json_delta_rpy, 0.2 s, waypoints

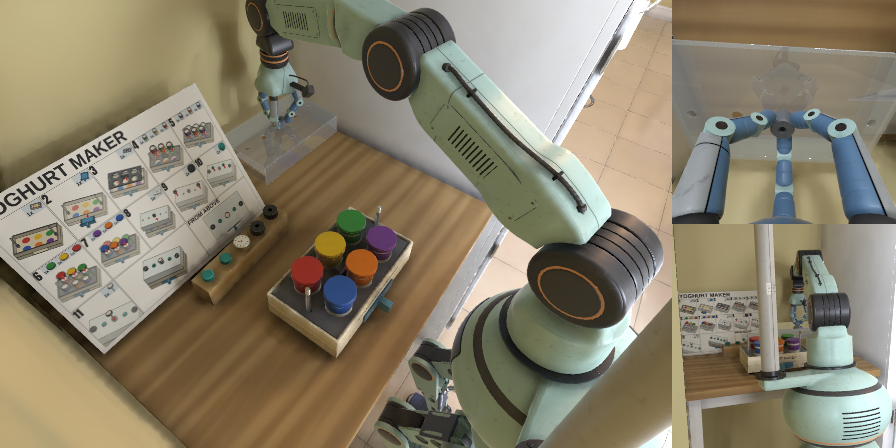R 648 -151 923, 1 0 -100, 49 87 0, 18, tips 0 -18 146, 13 8 145, -15 9 146. Base. Camera 85 437 1527, 34 -53 -78, -81 -59 4

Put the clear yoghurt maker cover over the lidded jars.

{"arm": {"position": {"x": -23.7, "y": -0.5, "z": 46.0}, "grip": 0.02, "thumb": {"thumb_x": 0.0, "thumb_y": 26.5, "thumb_z": -16.5}, "index": {"index_x": -27.5, "index_y": -18.5, "index_z": -23.0}, "middle": {"middle_x": 30.5, "middle_y": -20.5, "middle_z": -25.0}}, "base": {"forward": -0.1, "left": 0.0, "turn_left": 0.0}}
